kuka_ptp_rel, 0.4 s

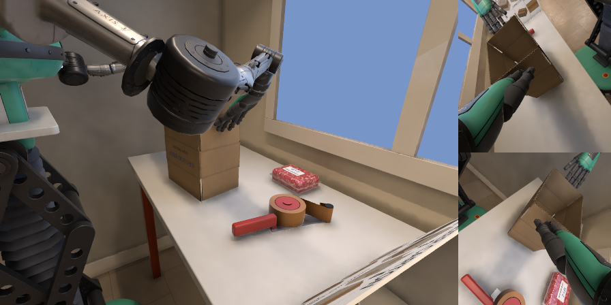R joints 46 38 -43 85 77 -86 -58, 482 -177 246, 0 -17 -98, 3 98 -17, 29, tips 56 104 74, 26 143 97, 5 153 102, -17 142 102, -40 123 85. L joints 43 46 -35 78 82 -90 -72, 487 295 244, 0 17 -98, -3 98 17, 29, tips 55 -104 74, 27 -143 97, 4 -153 102, -18 -143 100, -40 -123 85. Torso joints 441. Base. Camera 39 -647 435, 61 72 -34, 77 -64 1

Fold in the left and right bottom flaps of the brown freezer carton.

R: PTP_REL {A1 3.74, A2 -6.47, A3 -5.98, A4 -0.31, A5 -7.72, A6 -2.03, A7 7.82}
R: GRIP(28.8)
L: PTP_REL {A1 -3.32, A2 -4.07, A3 0.04, A4 -1.16, A5 0.59, A6 4.97, A7 -0.36}
